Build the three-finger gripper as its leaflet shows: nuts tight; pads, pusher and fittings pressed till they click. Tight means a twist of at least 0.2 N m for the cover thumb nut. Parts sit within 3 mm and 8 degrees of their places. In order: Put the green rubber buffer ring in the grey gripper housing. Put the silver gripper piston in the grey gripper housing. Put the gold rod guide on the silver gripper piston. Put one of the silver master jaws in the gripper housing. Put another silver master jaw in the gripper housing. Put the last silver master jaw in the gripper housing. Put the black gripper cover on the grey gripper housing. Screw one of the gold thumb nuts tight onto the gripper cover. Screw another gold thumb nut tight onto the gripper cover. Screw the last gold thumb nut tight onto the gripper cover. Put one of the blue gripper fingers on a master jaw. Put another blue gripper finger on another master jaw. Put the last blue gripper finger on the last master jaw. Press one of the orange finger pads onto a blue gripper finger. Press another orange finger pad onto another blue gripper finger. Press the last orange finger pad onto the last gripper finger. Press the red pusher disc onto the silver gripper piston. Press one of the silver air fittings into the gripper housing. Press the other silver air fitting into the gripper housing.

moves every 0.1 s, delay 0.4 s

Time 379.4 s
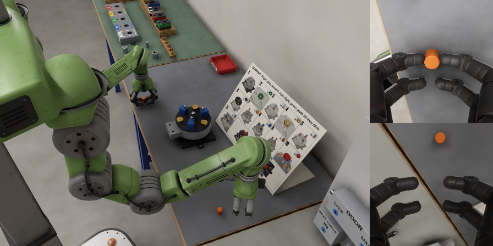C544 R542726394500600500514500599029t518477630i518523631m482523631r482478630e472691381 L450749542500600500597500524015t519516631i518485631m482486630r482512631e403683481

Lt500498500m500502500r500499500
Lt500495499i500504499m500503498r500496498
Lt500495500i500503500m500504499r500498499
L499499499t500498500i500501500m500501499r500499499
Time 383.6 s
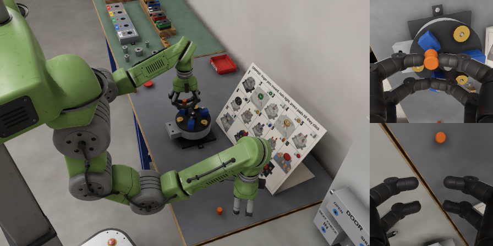C544 R543726394500600500514500599029t518477630i518523631m482523631r482478630e472691381 L498717499501600497599499517013t519514631i518485630m482494630r482505631e427669471

Lr500494497
hold
Lm500506497
Lt499495497i500507497m500508496r500492495
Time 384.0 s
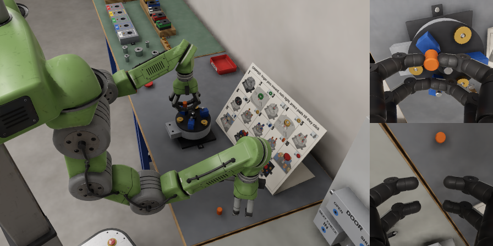C544 R543726394500600500514500599029t518477630i518523631m482523631r482478630e472691381 L498719499501600497599499517012t519513631i518485630m482494630r482505630e427670471

L499502501t499493496i500510495m500511494r500489493
L499504502i501511495m500511493
L498505502t500492496m500512493r500488493
L498505501i500512494r500487492
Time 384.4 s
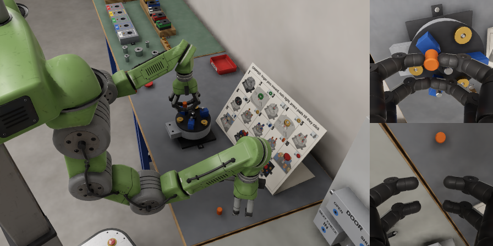C544 R543726394500600500514500599029t518477630i518523631m482523631r482478630e472691381 L498719499502600497599499517013t519514631i518485631m482494631r482505631e427671471

L498505500
L498505500i500513494
Lt500491495i500514493m500514491r500486491
Lt500490494i500515492m500516490r500484489
